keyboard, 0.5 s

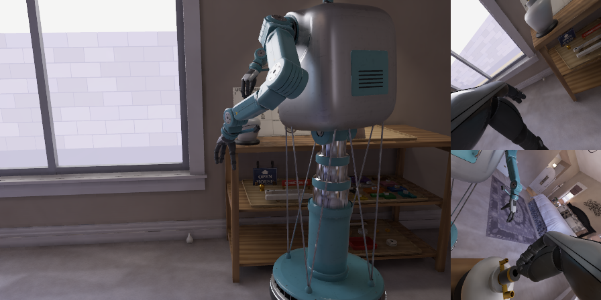R 106 124 1731, -11 99 3, -62 -5 -78, 0, tips 15 42 124, 24 50 125, 6 51 125. L -2 349 1311, 0 100 0, 47 0 -88, 96, tips 15 12 123, 21 -106 124, 4 -106 125. Base. Camera 1097, 0 22 98, 100 2 0

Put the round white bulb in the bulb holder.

R> d4 r7 w2 thumb -1 -10 3 index 1 8 1 middle 0 7 1
